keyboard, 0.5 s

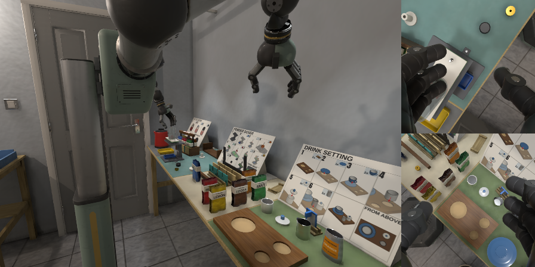R 216 -25 585, 21 77 60, 94 0 -34, 79, tips 0 -49 145, 23 47 146, 0 47 147, -23 48 147. L -229 200 1387, 36 93 -7, -60 17 -78, 52, tips 0 38 145, 23 -31 146, 0 -32 146, -23 -32 146. Base. Camera 1296, 0 19 98, 100 1 0

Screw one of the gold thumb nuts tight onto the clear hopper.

R> w1 L> d30 f102 s74 i7 e14 j8 x7 thumb 0 -3 0 index 0 2 0 middle 0 2 0 ring 0 2 0
